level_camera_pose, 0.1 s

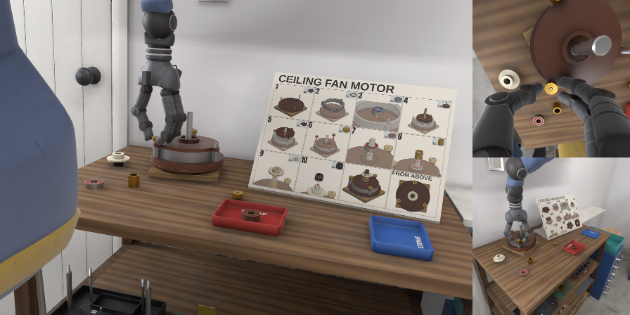R -178 247 1080, 0 100 0, 85 0 -53, 28, tips 0 -26 177, 15 24 178, -15 24 178. Base. Camera 350, 2 26 96, 100 -7 0
R456562520500600500585500447028t500500500i500500500m500500500 B500500500

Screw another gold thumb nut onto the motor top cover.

R456561520500600500599500489023t500505500i500496500m500496500
